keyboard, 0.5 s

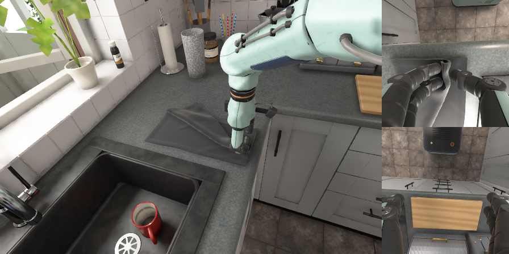R 698 190 350, 0 100 0, -91 0 41, 152, tips 0 -92 177, 15 90 178, -15 90 178. L 88 493 444, 0 100 0, -39 0 -92, 14, tips 0 20 176, 15 -17 177, -15 -16 178. Camera 1449, -9 67 74, 99 13 0

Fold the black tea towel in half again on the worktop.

L> a36 r37 w70 i3 e8 j2 z34 thumb 0 2 0 index 0 -4 0 middle 0 -4 0
